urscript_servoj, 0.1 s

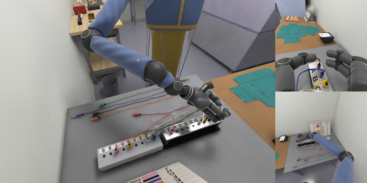R joints 62 24 -78 90 -37 11 139, 768 251 169, -4 89 -46, 99 8 8, 26, tips 0 -25 159, 15 23 160, -15 24 160. Torso joints 794. Base. Camera 1154 -40 652, -66 -17 -73, -19 98 -5
servoj([1.0899, 0.4122, -1.3660, 1.5720, -0.6479, 0.1898, 2.4221])
rq_move(212)
set_thumb([0.000, -0.025, 0.159])
set_index([0.015, 0.023, 0.160])
set_middle([-0.015, 0.024, 0.160])
set_torso([0.794])
set_base([0.000, 0.000, 0.0000])

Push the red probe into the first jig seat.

servoj([1.0960, 0.4180, -1.3570, 1.5815, -0.6587, 0.1936, 2.4297])
rq_move(211)
set_base([0.000, 0.000, 0.0002])
